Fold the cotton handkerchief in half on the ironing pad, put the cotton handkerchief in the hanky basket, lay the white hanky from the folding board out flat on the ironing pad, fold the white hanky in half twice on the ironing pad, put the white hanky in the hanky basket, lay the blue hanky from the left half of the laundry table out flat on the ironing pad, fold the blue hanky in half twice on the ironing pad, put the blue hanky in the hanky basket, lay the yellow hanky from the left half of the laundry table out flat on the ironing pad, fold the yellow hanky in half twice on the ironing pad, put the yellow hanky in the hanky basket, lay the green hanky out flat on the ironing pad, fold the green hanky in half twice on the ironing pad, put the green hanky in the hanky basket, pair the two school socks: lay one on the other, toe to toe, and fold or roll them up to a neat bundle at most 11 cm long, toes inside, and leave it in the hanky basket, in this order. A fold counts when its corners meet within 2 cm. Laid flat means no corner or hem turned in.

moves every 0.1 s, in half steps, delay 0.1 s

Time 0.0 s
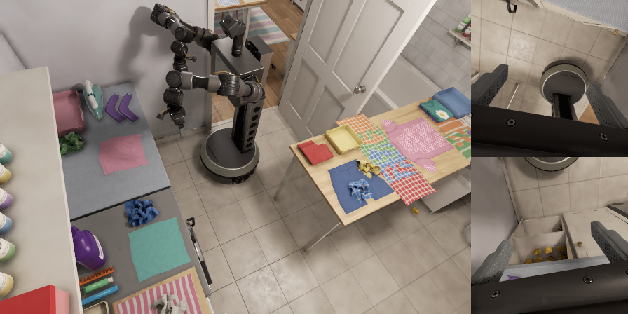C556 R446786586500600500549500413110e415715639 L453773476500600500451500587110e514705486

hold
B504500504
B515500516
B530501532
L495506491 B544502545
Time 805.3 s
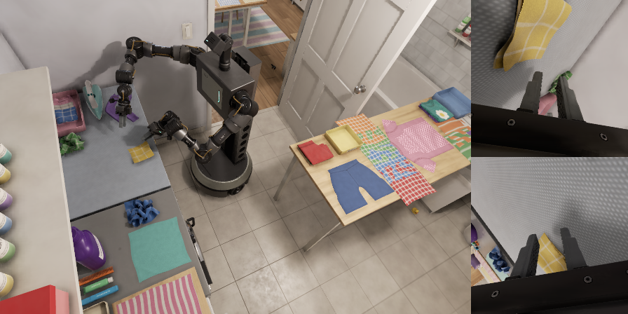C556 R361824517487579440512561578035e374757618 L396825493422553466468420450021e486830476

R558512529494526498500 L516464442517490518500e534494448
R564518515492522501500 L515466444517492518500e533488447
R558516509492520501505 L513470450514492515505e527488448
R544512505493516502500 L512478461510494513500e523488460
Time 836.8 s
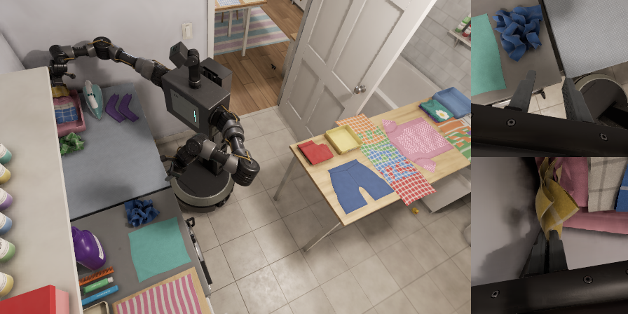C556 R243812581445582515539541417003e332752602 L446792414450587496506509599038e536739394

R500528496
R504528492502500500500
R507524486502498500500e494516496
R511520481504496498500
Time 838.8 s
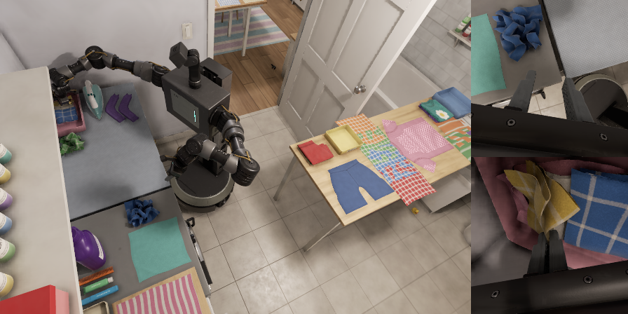C556 R252829562453584526554551433003e326755584 L446792414450587496506509599038e536739394

hold
hold
hold
hold
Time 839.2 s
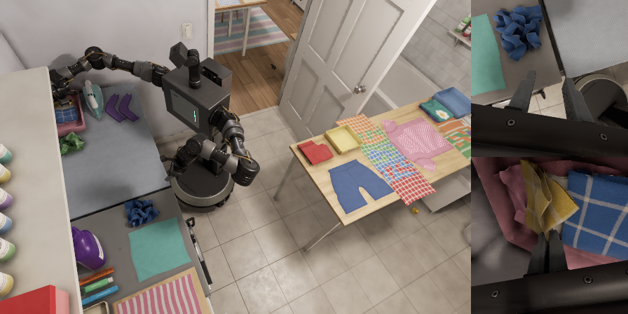C556 R252830561453584526555551434003e326755583 L446792414450587496506509599038e536739394

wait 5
R502502494502498498500
R504504490504498498500
R507508484508496496500
R509512480508494496500
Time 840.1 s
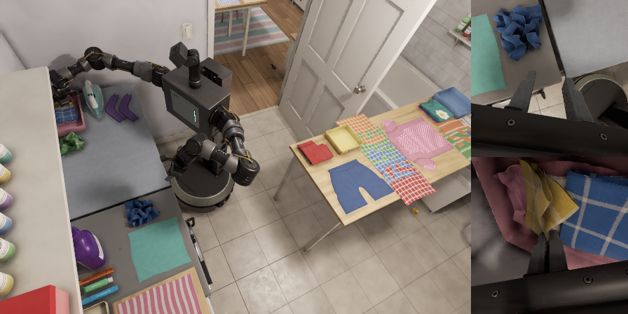C556 R252830560454585527556551435003e326755582 L446792414450587496506509599038e536739394

R511512481508494494500
R511512483508494494500
R509512482510494494500
R509514482510494494500
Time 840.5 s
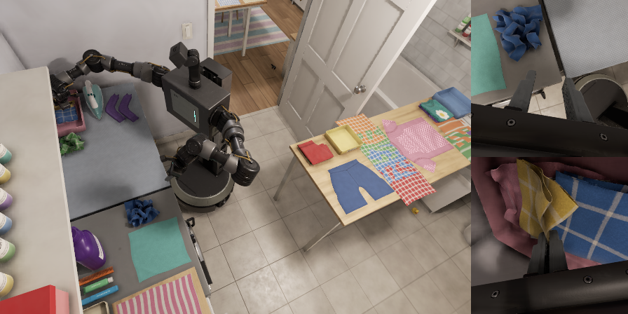C556 R254833556455584530560553440003e325756576 L446792414450587496506509599038e536739394

R509516484508496494500
R507514486506496496500e499500474
R504512490504498498500
R502508494504498498500
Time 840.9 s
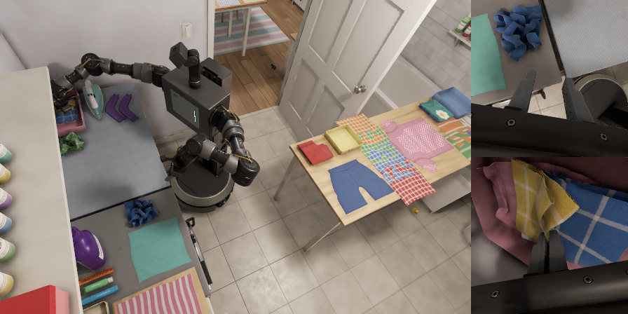C556 R256836553457584534564554446003e325757569 L446792414450587496506509599038e536739394

hold
hold
R500500500
hold
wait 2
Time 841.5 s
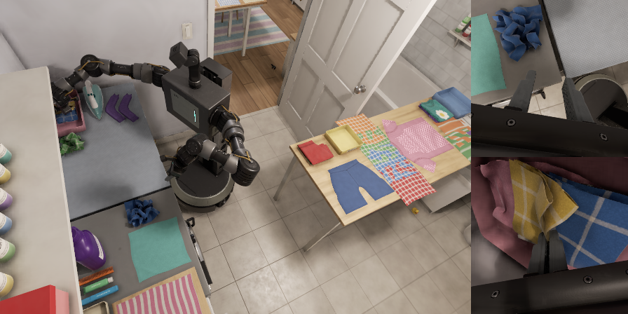C556 R256837552458584535565555447003e325757568 L446792414450587496506509599038e536739394

hold
R500500498502502502500
R502502498504502506500
R502502496508504508500
R502502496510506510500
R502502494509506512500
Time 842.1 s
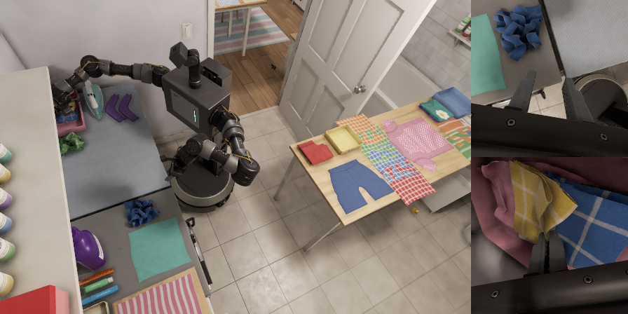C556 R256837552455581539561559448003e324758565 L446792414450587496506509599038e536739394

R502504496510506510500
R502504496508504508500
R500500500504504504514
R498496502502502502513
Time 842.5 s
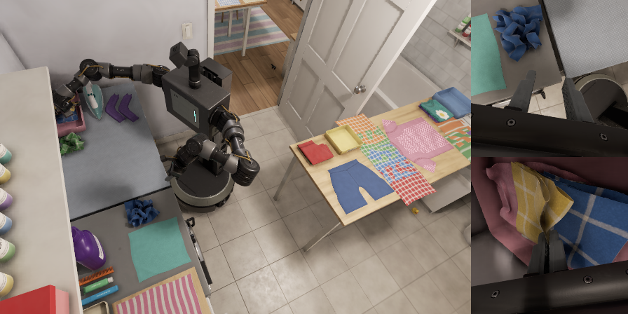C556 R257838551451575545555566449003e325759561 L446792414450587496506509599038e536739394

R496492506
R498492500
R502494492
R507494484
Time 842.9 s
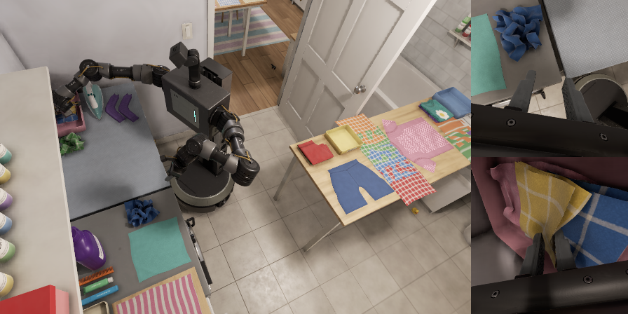C556 R256837551451574546554567449016e325759561 L446792414450587496506509599038e536739394

R509494480
R511490477
R513486473
R513476471
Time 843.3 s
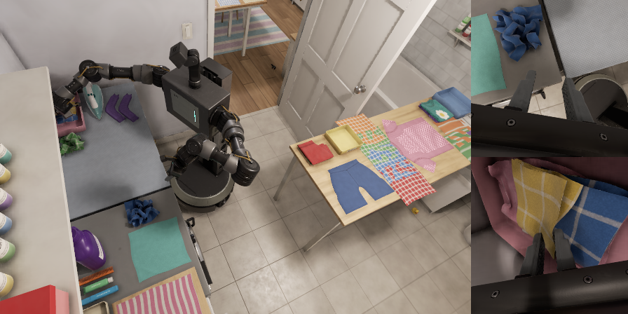C556 R258836547451574546554567449016e325759558 L446792414450587496506509599038e536739394

R515470471
R517466481494500498500e502470498
R520464491488500495500e503456520
R526452497482500493500e504444540
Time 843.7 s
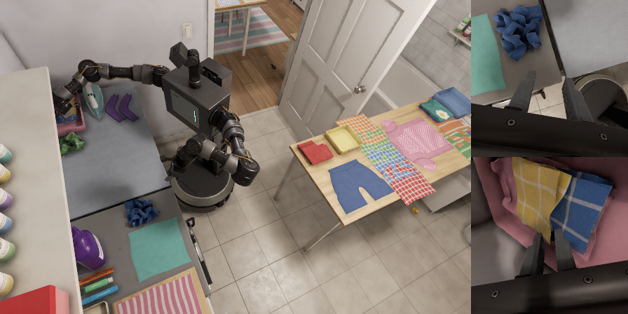C556 R261830542451575545555566449016e325755556 L446792414450587496506509599038e536739394

R534444500478500491506e507438554
R542444506479500489500e511438563
R549450516483500489500e515442567
R555456523487500489500e517448567
